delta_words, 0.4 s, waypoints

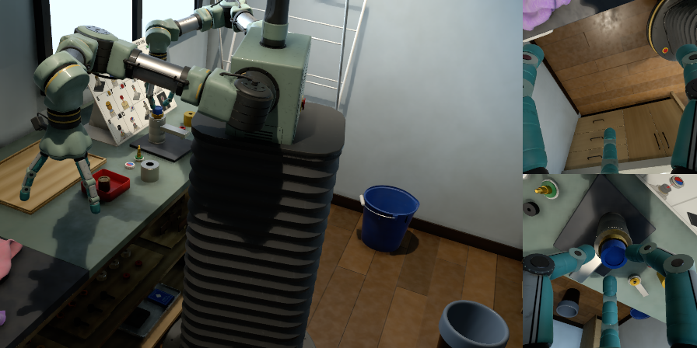R -269 821 1850, 0 100 0, 28 0 96, 39, tips 0 -27 147, 24 14 146, -24 14 147. L -313 648 988, 0 100 0, 15 0 99, 142, tips 0 82 147, 71 -41 147, -71 -41 147. Base. Camera 1786, 6 50 87, 99 -11 0

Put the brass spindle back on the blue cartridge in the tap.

R left 23 up 12 near 79 tipaway 0 close 10t500505500i496498500m505497500 L right 0 tipaway 0 B500500500
